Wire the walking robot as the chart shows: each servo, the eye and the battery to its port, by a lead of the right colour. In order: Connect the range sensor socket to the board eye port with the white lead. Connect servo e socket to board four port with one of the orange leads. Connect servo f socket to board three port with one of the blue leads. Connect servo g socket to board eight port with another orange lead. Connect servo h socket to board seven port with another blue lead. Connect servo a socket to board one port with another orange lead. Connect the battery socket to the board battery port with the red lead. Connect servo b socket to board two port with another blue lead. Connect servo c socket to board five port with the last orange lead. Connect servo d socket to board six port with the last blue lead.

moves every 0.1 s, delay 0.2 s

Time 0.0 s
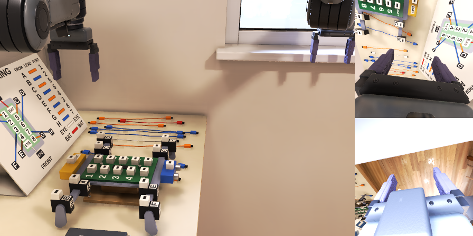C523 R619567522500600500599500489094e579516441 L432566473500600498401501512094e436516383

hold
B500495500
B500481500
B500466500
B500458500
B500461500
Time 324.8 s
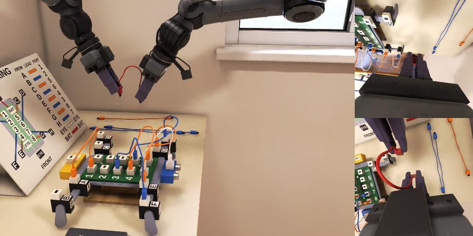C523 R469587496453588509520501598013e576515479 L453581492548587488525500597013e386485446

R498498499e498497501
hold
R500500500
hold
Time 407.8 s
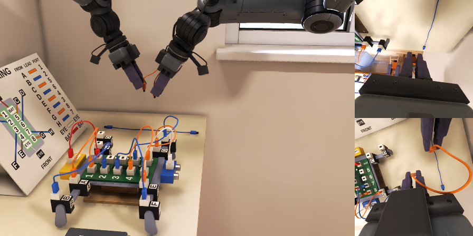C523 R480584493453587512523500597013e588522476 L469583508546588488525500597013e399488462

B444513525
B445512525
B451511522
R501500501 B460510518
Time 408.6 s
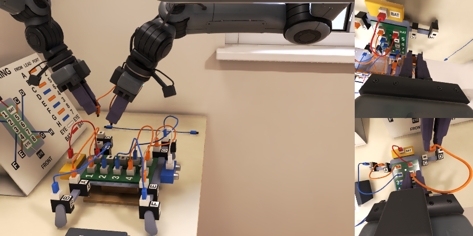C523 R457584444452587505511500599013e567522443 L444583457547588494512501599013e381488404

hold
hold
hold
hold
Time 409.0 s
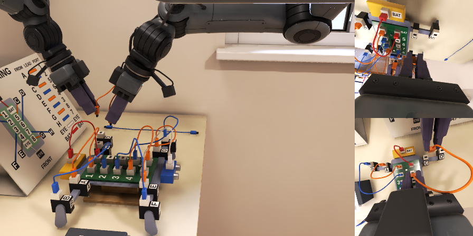C523 R457584445452587505511500599013e567522443 L444583458547588494512501599013e381488403

R500505500 L500504500
R500510499 L499508500
R500516499 L499513500
R499519499 L499517500501500501500
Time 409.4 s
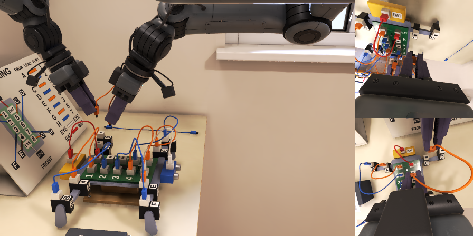C523 R457585444452587505510500599013e567522442 L444583457547588494512501599013e381488403

R499520497 L500519499
R499520495 L500519499500499501500
R498520496 L500518499
R498519496 L499517499
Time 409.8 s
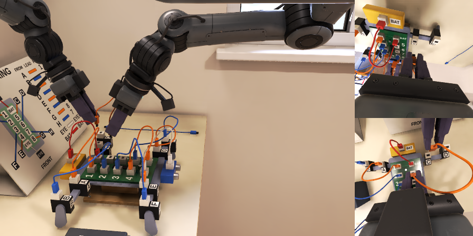C523 R457593443452587505510500599013e567525440 L444590457546588494512500599013e382491405

R499516497 L500514500
R500512498 L501511501
R500507500 L500506501
R500503500 L499503500
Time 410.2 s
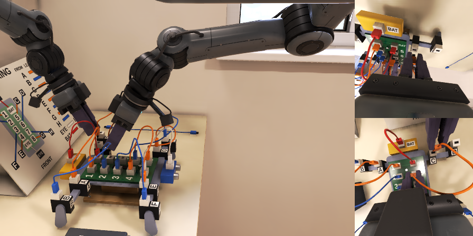C523 R456601442452587505510500599013e566527437 L444598457546589494512501599013e384494406

hold
R500501500
hold
hold
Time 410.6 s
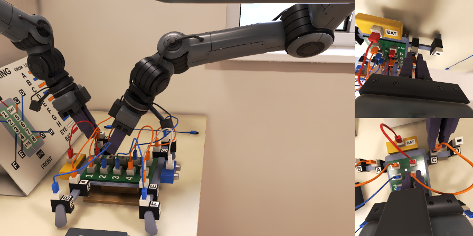C523 R456603442452587505510500599013e566528437 L443600457546589494511500599013e384495406

hold
hold
R500500501 L501500501
hold
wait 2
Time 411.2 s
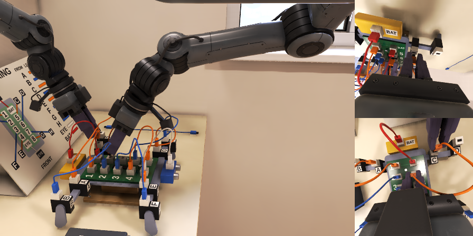C523 R456603442452587505510500599013e566528437 L444600457546589494512500599013e384495407

R500501500 L499501500
R500503500 L498502500500501500500
R500503500 L499502499
R500503500 L500502499
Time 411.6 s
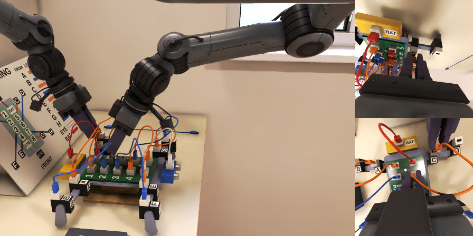C523 R456603442452587505510500599013e566528437 L444600457546589494512500599013e384495407

R500503500 L500503500
R500503499 L499503500
R500503500 L499503500
R500504500 L499504500
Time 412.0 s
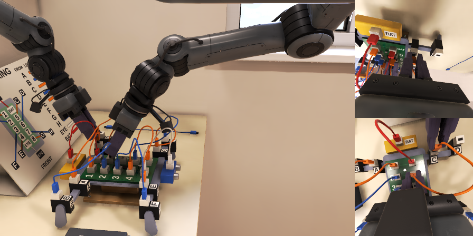C523 R456605442452587505510500599013e566528436 L444601457546589494512500599013e385496407

R500504500 L500504500
R500506500 L500505499
R500507501 L500506500
R500507501 L499507500
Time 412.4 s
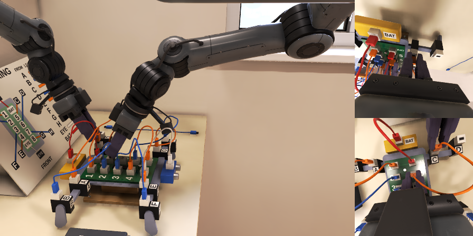C523 R456605442451587505510500599013e566528436 L444602457546588494513501599013e385496407

R499507501 L499507500
R499506501 L499506500
hold
hold
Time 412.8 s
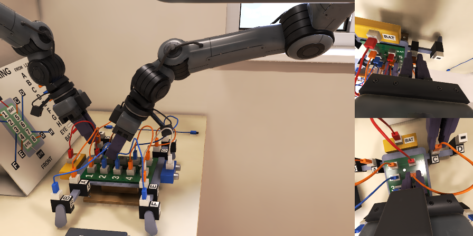C523 R456606442451587505510500599013e565529436 L443603457547588494513501599013e386497408

R499504500 L499503500
R499502500 L499502499
R499500500 L499500499
R499499500 L499499499
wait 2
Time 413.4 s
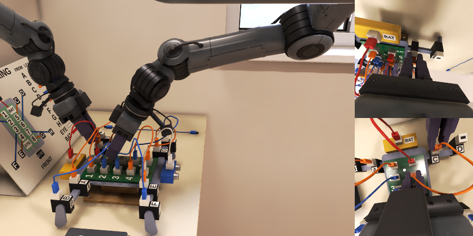C523 R456606442451587505510500599013e565529436 L444603457546588494512500599013e385497407

hold
R499498500 L499498499
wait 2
R500500500e500497503 L499500499
R500501501500500500515 L499501499500500499514
R500502501500500500512 L499501499500500500512
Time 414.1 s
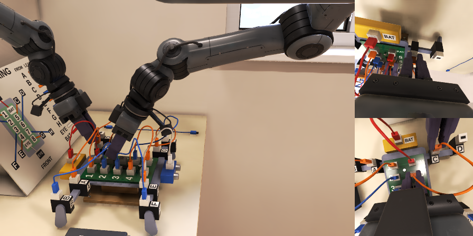C523 R456606442452588505511500599013e565529436 L444603457546589494512500599013e385497407

hold
hold
hold
L501500501
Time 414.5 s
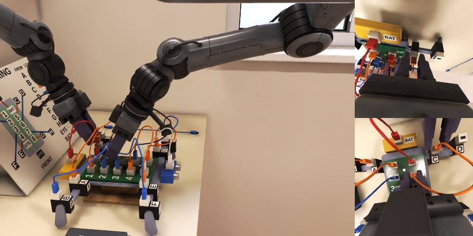C523 R456607442452587505510500599025e565528436 L443604457546589494512500599027e385497407

hold
hold
hold
R502498499 L499497500
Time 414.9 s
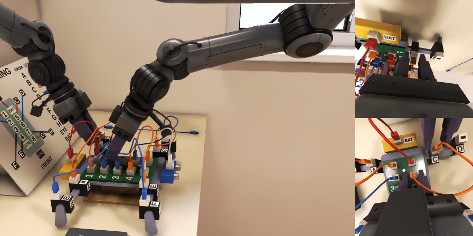C523 R456607442452587505510500599025e565528436 L443603457546589494512500599025e385497407

R505495499 L497494500
R508491500 L495490501
R510489500 L493486501
R511487499 L492484502
R511486499 L492483502
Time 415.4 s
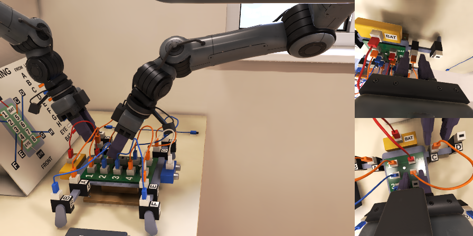C523 R458605442452588505511500599025e567528437 L442601457546589494512500599025e384496406

R510485500 L493483502
R510486500 L493483501
R510486499 L493483502
R510487499 L494484502
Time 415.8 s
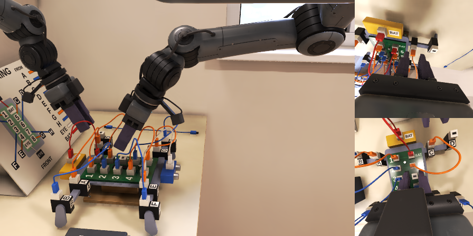C523 R463598441452587505511500599025e573527439 L439594458546589494512500599025e382492404

R507489500 L495488501
R505493499 L496491501
L499495501
hold
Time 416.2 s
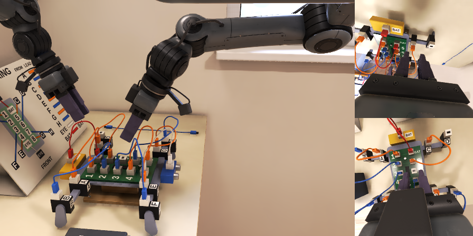C523 R467593441452587505511500599025e577526440 L436587458546589494512500599025e381488402

hold
R500500500
R500499500
R502496500
R504492500500500500504
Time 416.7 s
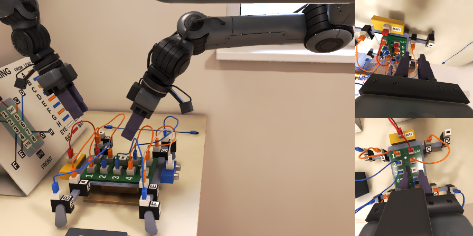C523 R468592441452587505510500599025e578526440 L436586459546589494512500599025e380488402

R508485501
R512479502
R515479503e512491508
R516483504500499500503
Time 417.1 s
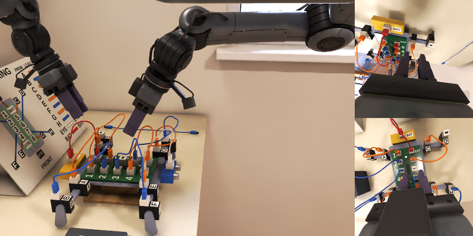C523 R469588441452587505510500599025e579525441 L436586459546589494512500599025e380488402

R518488505499498500500
R519491506499497500500
R521493508500497500500
R523494509500497501500
